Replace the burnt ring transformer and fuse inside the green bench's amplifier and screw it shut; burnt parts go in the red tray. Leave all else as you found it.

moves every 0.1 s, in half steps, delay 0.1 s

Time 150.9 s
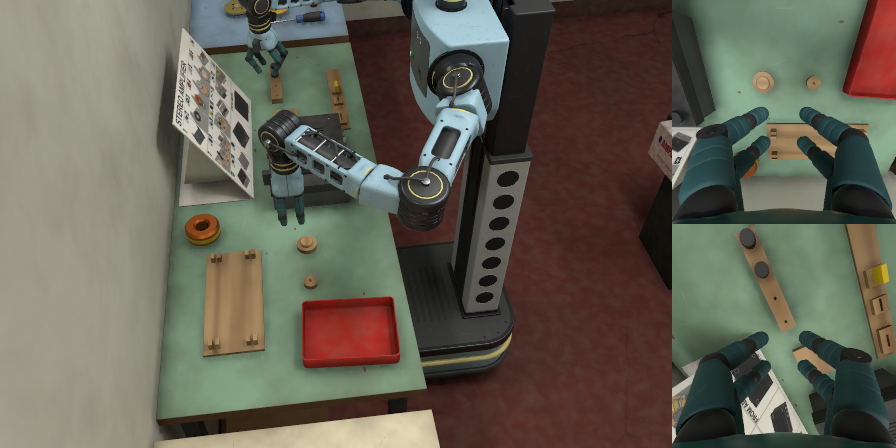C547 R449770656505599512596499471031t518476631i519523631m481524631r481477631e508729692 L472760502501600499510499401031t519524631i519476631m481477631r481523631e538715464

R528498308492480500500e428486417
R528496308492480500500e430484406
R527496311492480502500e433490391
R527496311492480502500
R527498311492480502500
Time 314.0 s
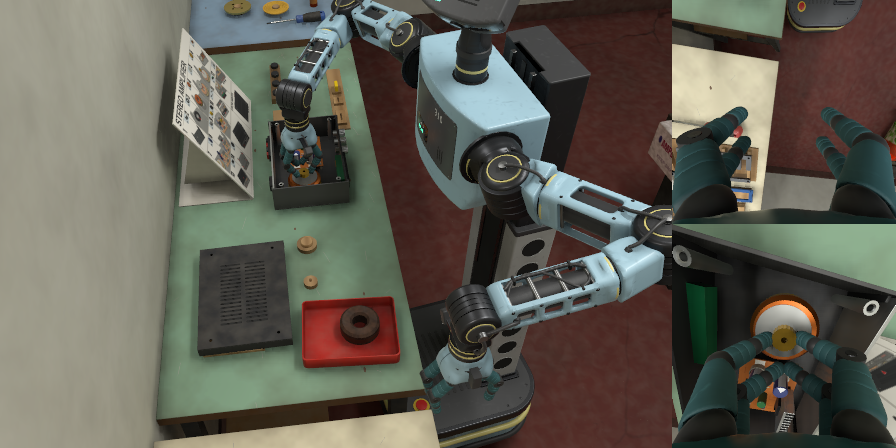C547 R474786567500600500403500474020t518483631i519518631m481507627r481493627e509718634 L549758391501600501597499524076t519546631i519454631m481454631r481546632e621692413

R524500497500656500500
R523500493500656500500
R520500488500656500500
R517500484500656500500
R512500481500656500500
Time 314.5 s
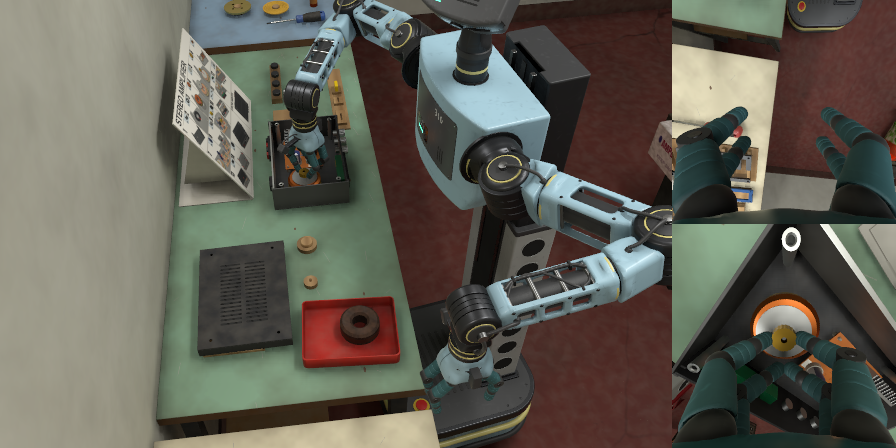C547 R478786566500600500423500564020t518482631i519518631m481507627r481493627e510718635 L549758391501600501597499524076t519546631i519454631m481454631r481546632e621692413

R509500482500648500500
R505500487500608500500
R503500493500564500500
hold
hold
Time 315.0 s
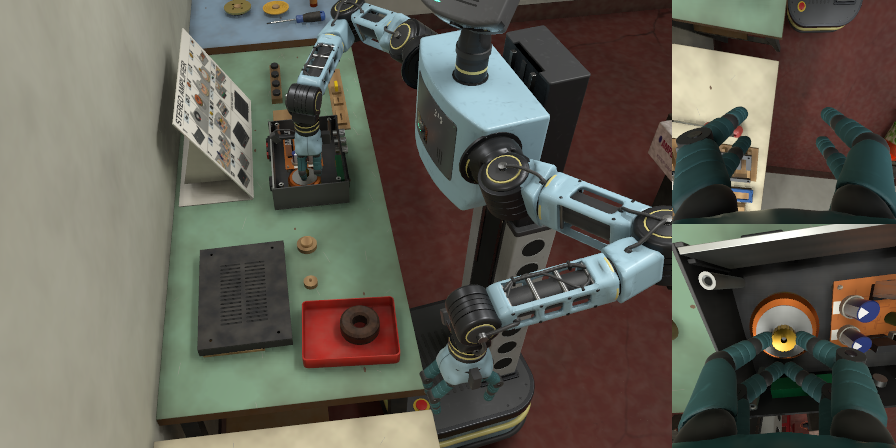C547 R479786563500600500501500600020t518482631i519518631m481507627r481493627e509721634 L549758391501600501597499524076t519546631i519454631m481454631r481546632e621692413

hold
hold
R500498502500498500500t500507498i500491497m500499499r500501499
R500496502500496500500t500502499i500497499m500499500r500501500
R501496504500492500500t500499500i500501500m500501500r500499500
R501494504500482502500t500497500i500503500m500503500r500497500
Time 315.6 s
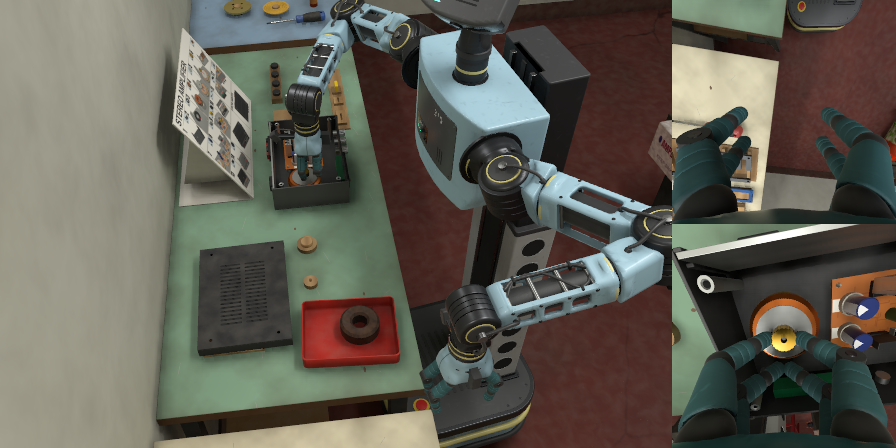C547 R479786563501600500503500600021t518481631i519519631m481507627r481493628e509721633 L549758391501600501597499524076t519546631i519454631m481454631r481546632e621692413

R500494510500444502500t500495500i500505500m500505500r500495500
R497496517500400500500t500493500i500508500m500513502r500487502
R494498522500364500500t500496500i500504500m500513503r500487503
R488500523500346500500m500512503r500488503
R484500520500340500500
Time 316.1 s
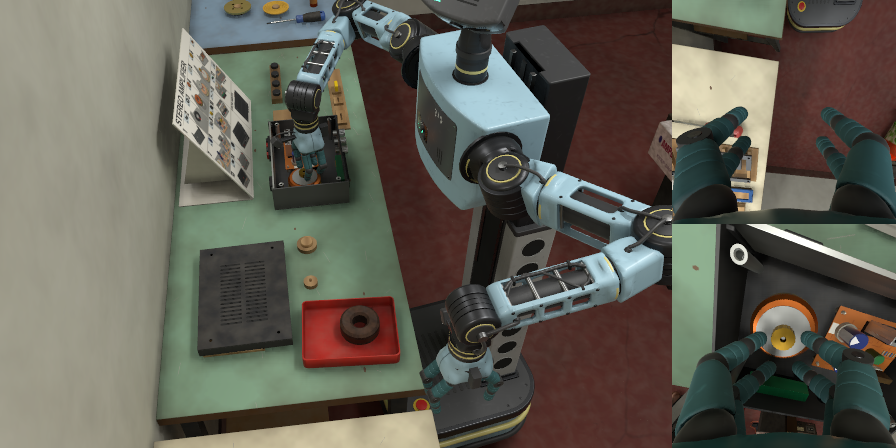C547 R478785565500600500461500592034t518475631i519525631m481517629r481483629e510719634 L549758391501600501597499524076t519546631i519454631m481454631r481546632e621692413

R481500516500338500500m500504501r500496501
R478500511500338500500
R477500507500338500500m500502500r500498500
R478500500500338500500e488502492
R479500496500338500500e486504491
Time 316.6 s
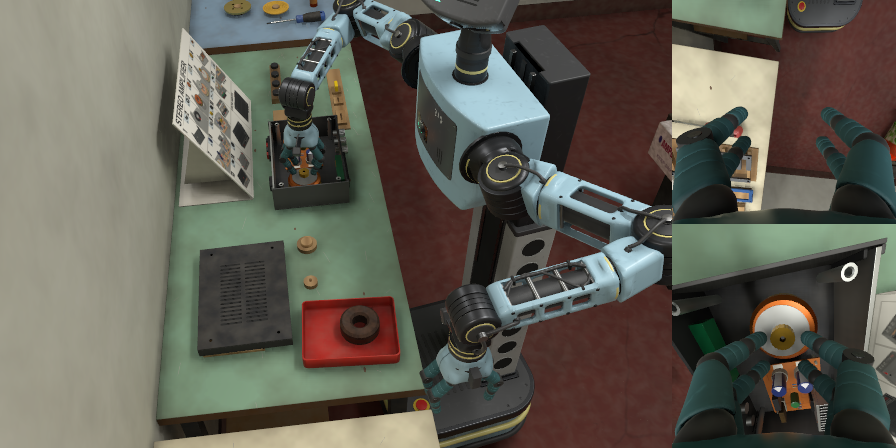C547 R475785567500600500400500496034t518475631i519525631m481524631r481476631e510718635 L549758391501600501597499524076t519546631i519454631m481454631r481546632e621692413

R480498490500338500500e481506488
R482498483500338500500e479508486
R488498480500338500500
R491500477500340500500
R497500476500340500500
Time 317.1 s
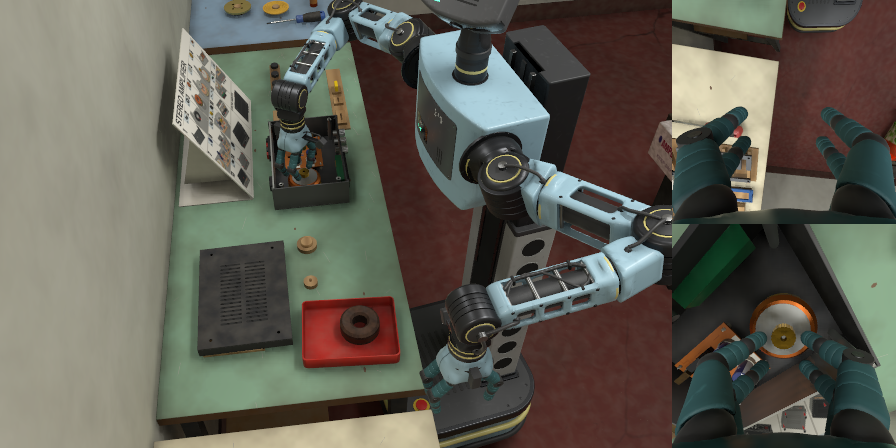C547 R472785565500600500459500409034t518475631i519525631m481525631r481475631e507719633 L549758391501600501597499524076t519546631i519454631m481454631r481546632e621692413

R501500475500338500500
R508498478500338500500
R512498479500338500500
R517500482500338500500
R522500485500338500500
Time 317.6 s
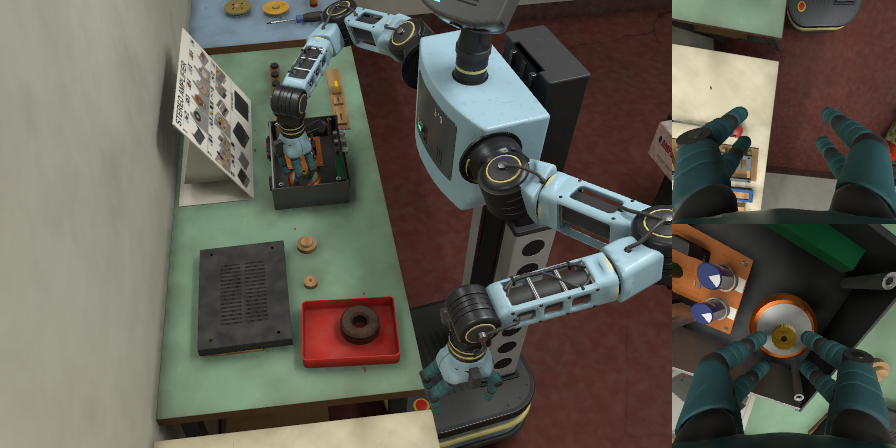C547 R472785561500600500554500416034t518475631i519525631m481525631r481475631e503722630 L549758391501600501597499524076t519546631i519454631m481454631r481546632e621692413

R525498491500338500500
R527498494498338500500
R527498501498340500500
R526500507500340500500
R523500514500340500500
